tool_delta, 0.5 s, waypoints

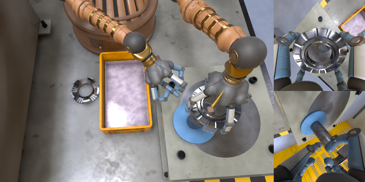R 170 816 314, 63 59 -50, 46 -81 -37, 15, tips 0 0 179, 34 0 132, 0 34 132, -34 0 132. L 285 711 228, 5 98 -17, -99 3 -11, 170, tips 0 98 180, 94 0 180, -1 -91 180, -95 1 180. Camera 1236, 0 93 37, 100 0 0

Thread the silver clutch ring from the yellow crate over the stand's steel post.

R502502499500500500500t500500500i500500500m500500500r500500500 L489503544498489500485t500468503i450500499m501549498r553500498
